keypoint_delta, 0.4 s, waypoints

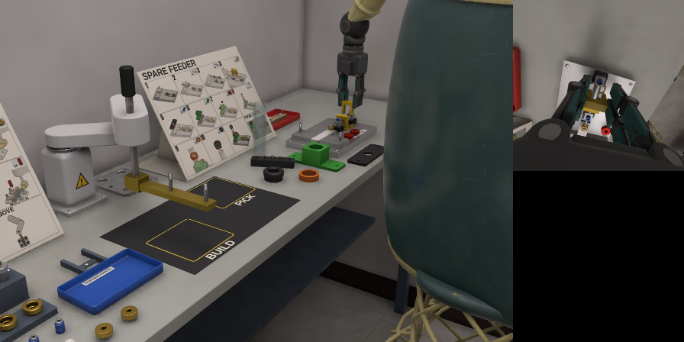R 291 500 1772, 0 100 0, 83 0 -56, 35. Base. Camera 1449, 0 38 92, 100 0 0

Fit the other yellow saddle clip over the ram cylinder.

R502525498507500495489501507 B500500500
